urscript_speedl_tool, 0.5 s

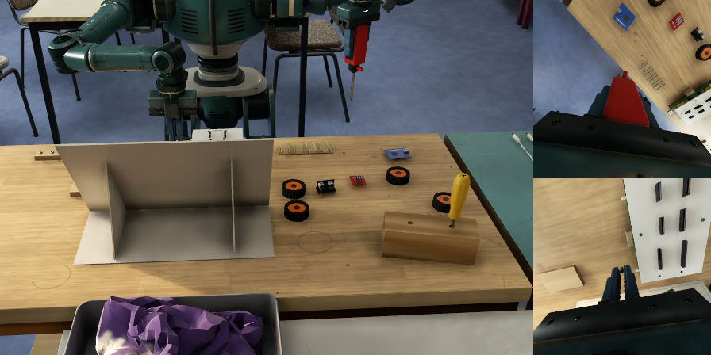R -223 730 1329, 0 100 0, 100 0 6, 8. L 232 580 1540, 0 100 0, -79 0 -61, 42. Base. Camera 844, 0 54 84, 100 0 0

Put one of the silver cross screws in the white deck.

speedl(in_tool([-0.078, 0.179, -0.002, 0.00, 0.00, 0.00]), a=5) # right
rq_move(242) # right
speedl(in_tool([0.000, 0.000, 0.000, 0.00, 0.00, 0.00]), a=5) # left
rq_move(181) # left
set_base([0.000, 0.000, 0.000])
